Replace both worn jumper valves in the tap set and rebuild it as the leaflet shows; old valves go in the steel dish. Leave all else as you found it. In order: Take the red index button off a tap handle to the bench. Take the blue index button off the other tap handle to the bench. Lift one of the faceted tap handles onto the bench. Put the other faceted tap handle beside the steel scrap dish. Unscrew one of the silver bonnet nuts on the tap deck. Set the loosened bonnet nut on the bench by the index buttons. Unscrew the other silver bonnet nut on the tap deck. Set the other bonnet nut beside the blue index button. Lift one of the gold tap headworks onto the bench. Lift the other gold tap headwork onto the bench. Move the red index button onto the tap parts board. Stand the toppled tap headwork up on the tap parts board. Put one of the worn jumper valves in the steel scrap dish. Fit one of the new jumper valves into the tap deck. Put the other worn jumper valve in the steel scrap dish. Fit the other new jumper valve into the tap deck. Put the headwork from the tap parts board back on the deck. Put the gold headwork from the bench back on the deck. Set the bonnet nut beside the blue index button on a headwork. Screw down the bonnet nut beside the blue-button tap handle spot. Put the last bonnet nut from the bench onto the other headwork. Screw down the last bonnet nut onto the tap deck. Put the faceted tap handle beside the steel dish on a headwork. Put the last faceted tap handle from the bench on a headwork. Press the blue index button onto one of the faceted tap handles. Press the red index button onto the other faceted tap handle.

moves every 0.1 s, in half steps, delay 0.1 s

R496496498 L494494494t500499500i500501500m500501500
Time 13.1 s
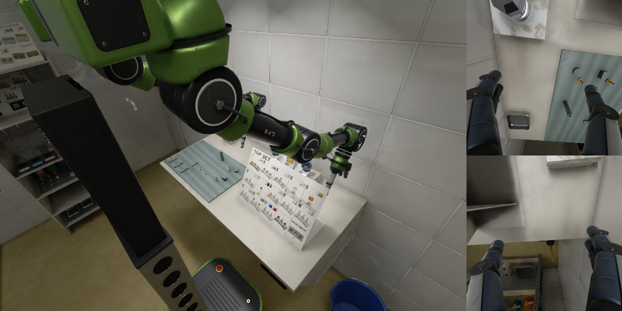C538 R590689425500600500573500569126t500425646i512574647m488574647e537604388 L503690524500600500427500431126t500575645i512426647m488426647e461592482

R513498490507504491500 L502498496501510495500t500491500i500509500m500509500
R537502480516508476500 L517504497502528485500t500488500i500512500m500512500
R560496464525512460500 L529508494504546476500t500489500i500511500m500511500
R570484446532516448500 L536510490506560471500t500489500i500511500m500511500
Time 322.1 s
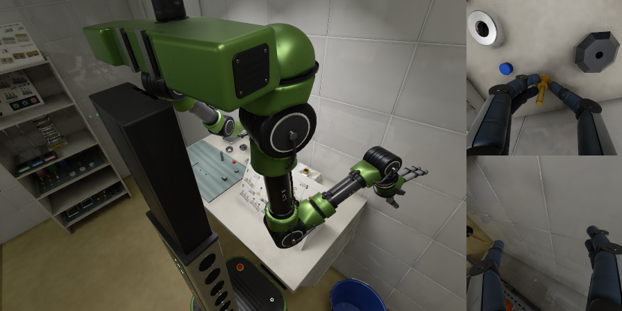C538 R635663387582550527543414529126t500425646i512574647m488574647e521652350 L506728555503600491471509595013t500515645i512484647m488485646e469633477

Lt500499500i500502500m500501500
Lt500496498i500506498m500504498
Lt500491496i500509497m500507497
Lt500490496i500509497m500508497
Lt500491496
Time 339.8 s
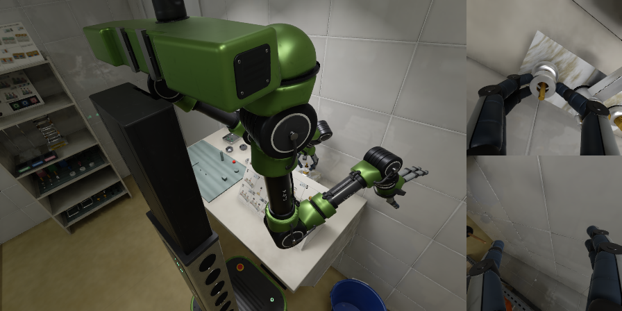C538 R635663387582550527543414529126t500425646i512574647m488574647e521652350 L572706474508600497408508539033t500525645i512474646m488475646e504624446

hold
hold
hold
L496496500
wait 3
L497500499
L497504499
L497508499
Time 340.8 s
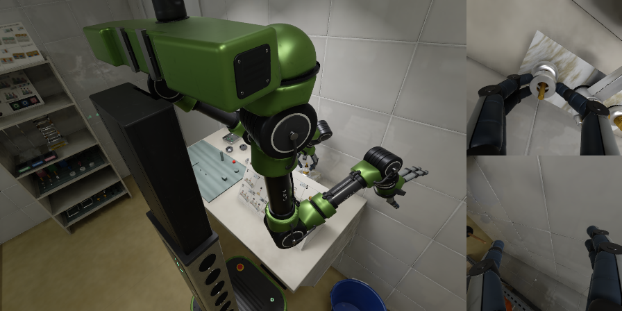C538 R635663387582550527543414529126t500425646i512574647m488574647e521652350 L572706474508600497408508539033t500525645i512474646m488475646e504624446

L497510499
L496514500
L496518500
L496514500
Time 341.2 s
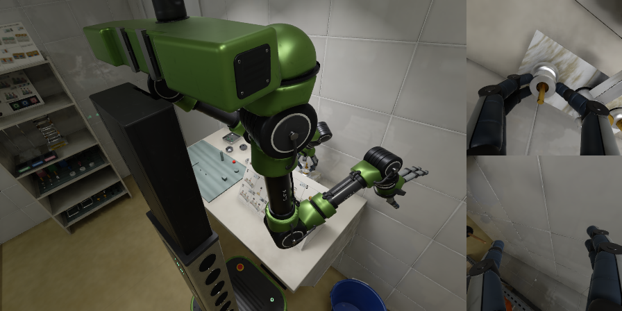C538 R635663387582550527543414529126t500425646i512574647m488574647e521652350 L572708474508600497408508539033t500525645i512474646m488475646e505623446

hold
hold
hold
L496500500500498500500
hold
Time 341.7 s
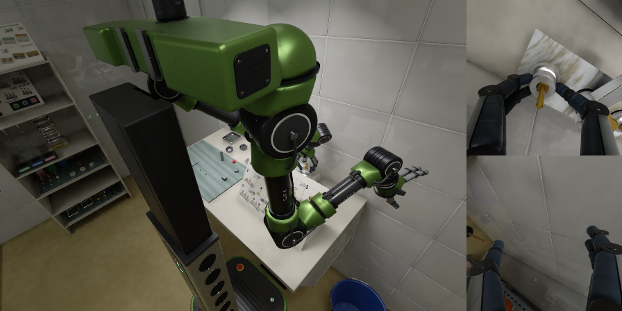C538 R635663387582550527543414529126t500425646i512574647m488574647e521652350 L572709474508600497408508539033t500524644i512474646m488475646e506622447

hold
hold
L496498500499522498500
L497498502499550498500
L498500501499586498500
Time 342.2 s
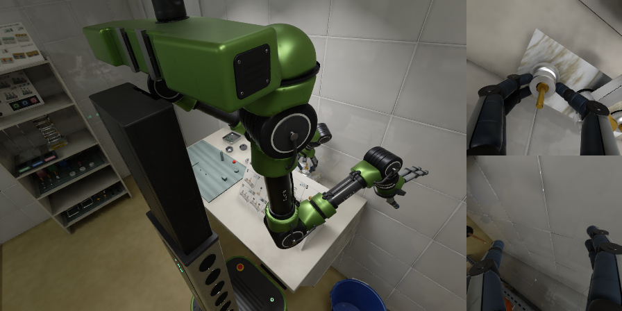C538 R635663387582550527543414529126t500425646i512574647m488574647e521652350 L572709474508600497409508540033t500524644i512474646m488475646e506622447

L498500501500616500500
L500500500500638500500
L500500500502650499500
L500500500502656499500
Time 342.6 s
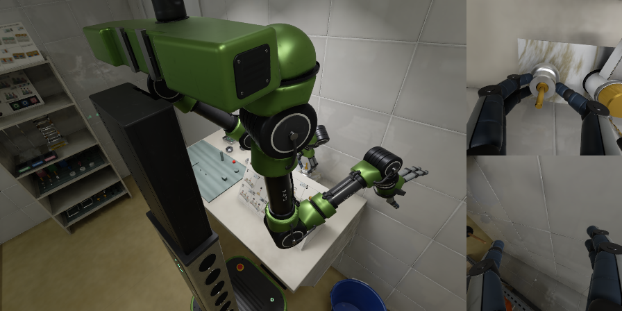C538 R635663387582550527543414529126t500425646i512574647m488574647e521652350 L572710474506600492441510580033t500524644i512474646m488475646e499629443

L499500498502658499500
L499500498502658499500
L499500498503656498500
L499500498502638496500
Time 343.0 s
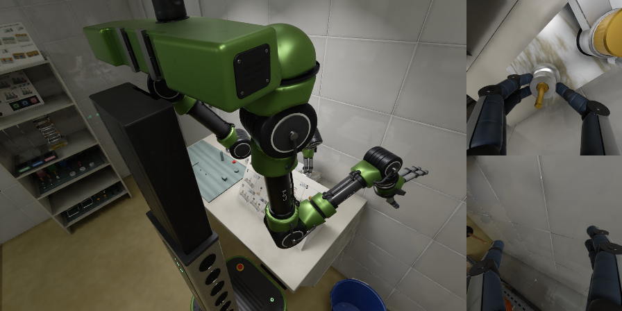C538 R635663387582550527543414529126t500425646i512574647m488574647e522652350 L573710474497599490519510598033t500525644i512475646m488475646e488638441

L499500498502612496500
L497498499502574496500
L497498499501542497500
hold
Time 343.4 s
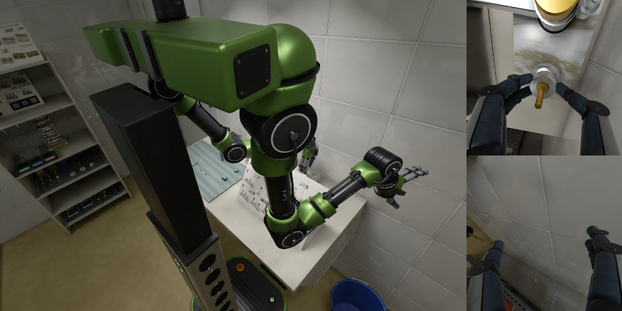C538 R635663387582550527543414529126t500425646i512574647m488574647e521652350 L573710474493600494574509567033t500525644i512475646m488475646e482641441

hold
hold
hold
L496500500500494500500t500490497i500510497m500508498
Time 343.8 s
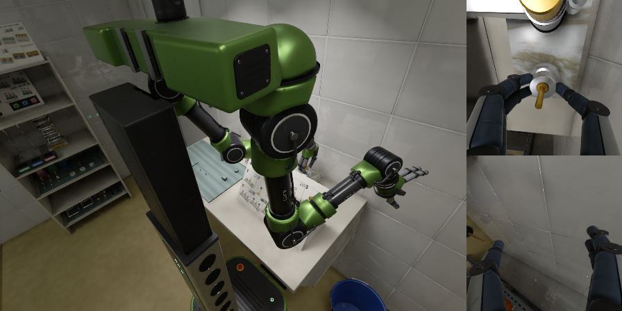C538 R635663387582550527543414529126t500425646i512574647m488574647e522652350 L573710474493600495579509560033t500525644i512475646m488475646e481642441

L494500501500486500500t500496499i500503499m500503499
L494500501500466500500t500501500i500499500m500499500
L494500501500444500500t500502500i500498500m500498500
L494500501500414500500t500503500i500496500m500497500
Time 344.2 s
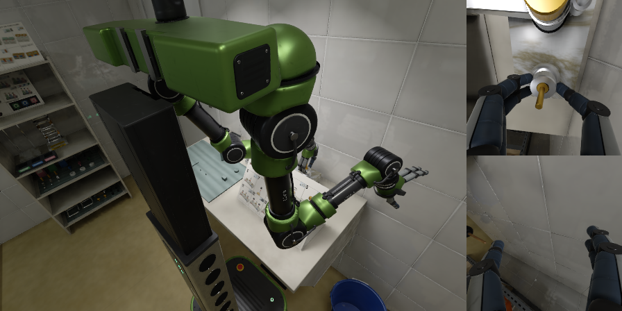C538 R635663387582550527543414529126t500425646i512574647m488574647e522652350 L573710474493600494575509565035t500526644i512474646m488474646e481642441

L496498500500386500500t500503500i500496500m500496500
L496498500500366500500
L497498502500354500500t500501500
L498496501502350499500t500501500i500499500
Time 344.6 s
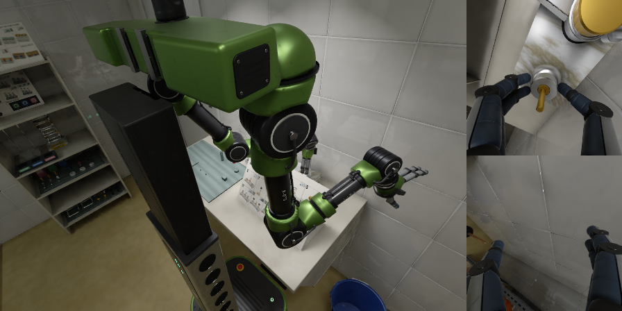C538 R635663387582550527543414529126t500425646i512574647m488574647e522652350 L572710474497599490532510594042t500530645i512471646m488471646e486639440

L497496502503348501500t500501500i500499500m500499500
L496496500503346501500t500501500
L494496501501350502500t500502500
L494496501502366503500t500502501
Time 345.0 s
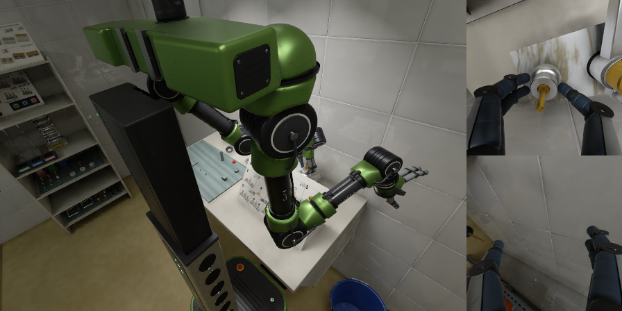C538 R635663387582550527543414529126t500425646i512574647m488574647e522652350 L572710474505599491454510588044t500531645i512470646m488469646e496632442

L494496501500392504500i500499501
L493496500499428503500
hold
hold
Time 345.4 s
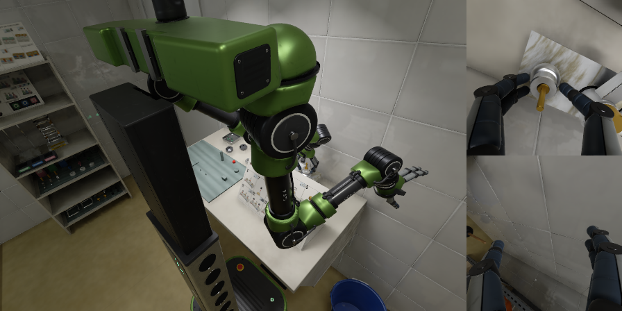C538 R635663387582550527543414529126t500425646i512574647m488574647e521652350 L572710474508600496411509544047t500533645i512469647m488469646e505623446

L496496500500494500500
hold
hold
hold
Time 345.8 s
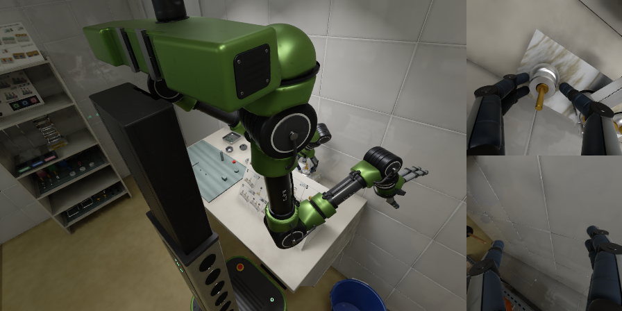C538 R635663387582550527543414529126t500425646i512574647m488574647e521652350 L572710474508600497408509538047t500533646i512468647m488469646e506622447

Lt500496500i500505500m500503501
Lt500495500i500506500m500504501
Lt500495500m500505500
Lt500495500i500506500m500506500
Lt500495500i500501500m500506500
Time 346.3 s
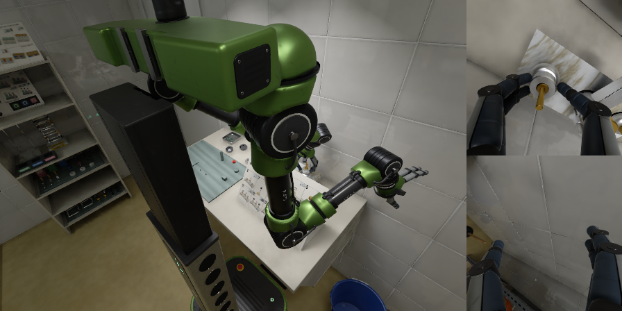C538 R635663387582550527543414529126t500425646i512574647m488574647e521652350 L572710474508600497408509537039t500529646i512473647m488472647e506622447

Lt500495500m500501500
Lt500496499i500504499m500503499
Lt500490497i500510497m500508497
Lt500485495i500515496m500514496
Lt500485495i500515496m500515496
L497498499500504500500t500484495i500515496
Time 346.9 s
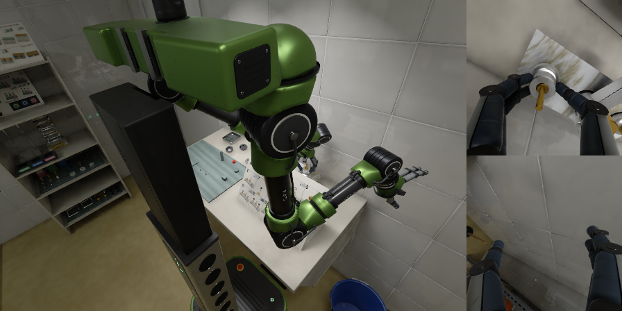C538 R635663387582550527543414529126t500425646i512574647m488574647e521652350 L572710474508600497408509537033t500525645i512475647m488474647e506622447

L498498501500524500500
L498498501500552500500
L499498503500588500500
L501498502499618498500
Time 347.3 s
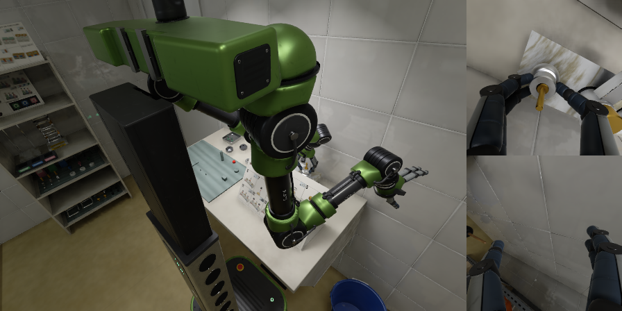C538 R635663387582550527543414529126t500425646i512574647m488574647e521652350 L572710474507600495414509551033t500525645i512475647m488474647e505623446

L501498502499638498500
L501498502502648499500
L501498502502654499500
L500498500503658498500
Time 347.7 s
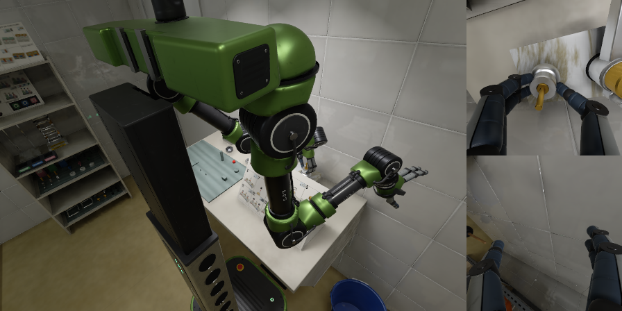C538 R635663387582550527543414529126t500425646i512574647m488574647e521652350 L572710474502600490468510594033t500525645i512475647m488475647e496631442

L500498500501658497500
L499498498501654497500
L499498498501636497500
L499498498502612496500
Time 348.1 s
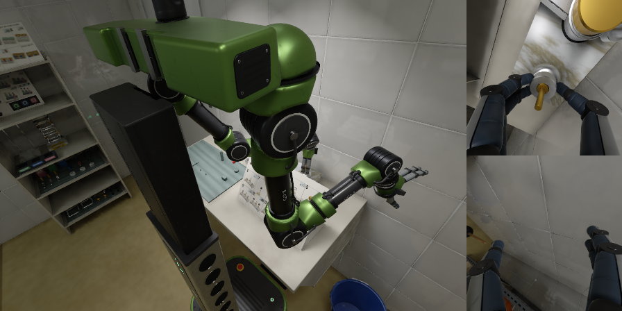C538 R635663387582550527543414529126t500425646i512574647m488574647e522652350 L573710474494599491549510587033t500525645i512476647m488475647e486639440

L500498500501574497500
hold
L498498501
L498498501499506498500
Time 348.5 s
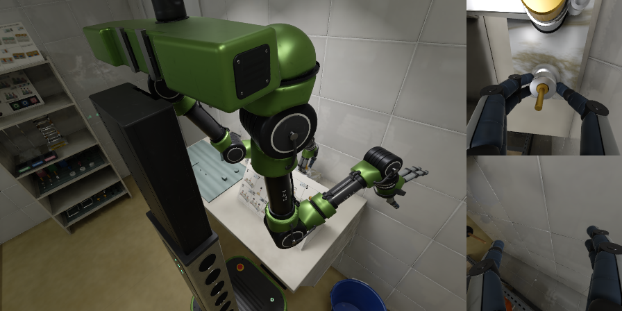C538 R635663387582550527543414529126t500425646i512574647m488574647e521652350 L573710474493600495579509561033t500525645i512476647m488475647e481641441

hold
hold
hold
L497498499500494500500t500488496i500510497m500510497
L496498500500486500500t500496499i500504499m500503499
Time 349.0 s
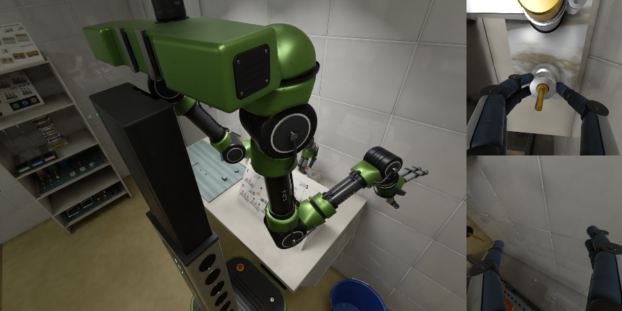C538 R635663387582550527543414529126t500425646i512574647m488574647e522652350 L573710474493600495580509560033t500525645i512476647m488475647e481642441

L497496502500468500500t500501500i500499500m500499500
L496498500500446500500t500502500i500498500m500498500
L496498500498414501500t500503500i500497500m500497500
L496498500500386500500t500504500i500496500m500496500
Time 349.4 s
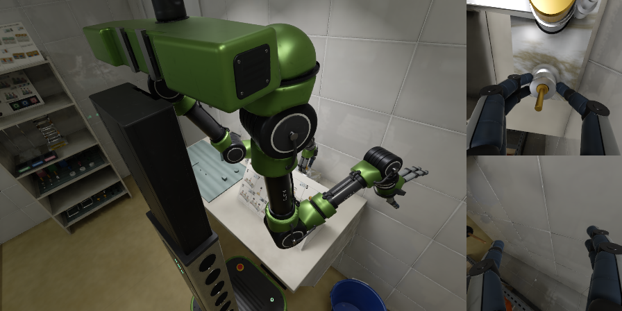C538 R635663387582550527543414529126t500425646i512574647m488574647e522652350 L573710474494600494571509570036t500527645i512474647m488473647e481641440

L496498500500366500500t500506500i500495500m500496500
L496498500502354499500
L497496502503348501500t500502500
L497496502503346501500
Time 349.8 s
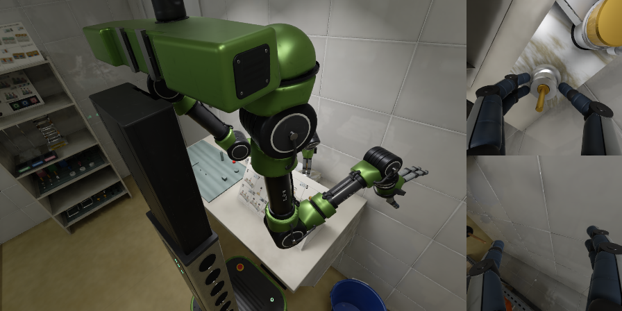C538 R635663387582550527543414529126t500425646i512574647m488574647e522652350 L572710474499599490514510598046t500532645i512469647m488469647e488638440

L497496502501346502500
L494496501501350502500
L494496501502368503500
L491496501502392503500
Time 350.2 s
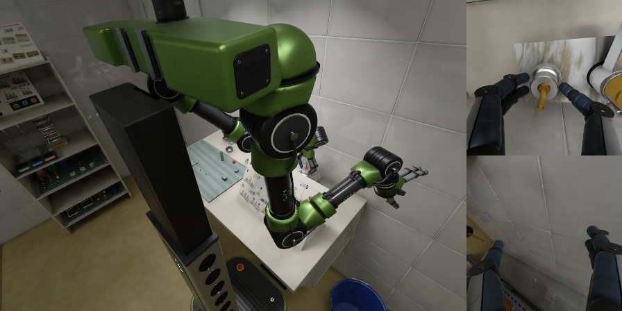C538 R635663387582550527543414529126t500425646i512574647m488574647e521652350 L573710474507599492438510578047t500533645i512469647m488469647e499629443

L493496500501428502500
hold
hold
hold
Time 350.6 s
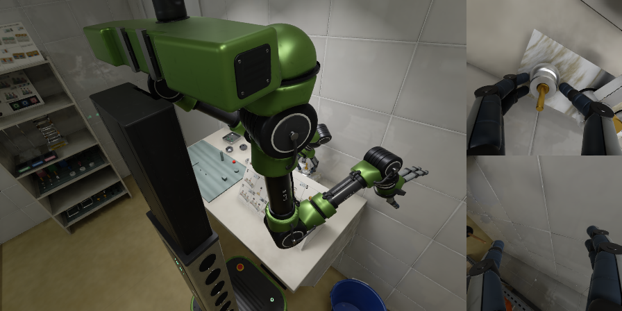C538 R635663387582550527543414529126t500425646i512574647m488574647e521652350 L572710474508600497409509541047t500533645i512469647m488469647e505622446

hold
hold
Lt500496500i500505500m500505500
Lt500495500i500506500
Lt500495500m500505500
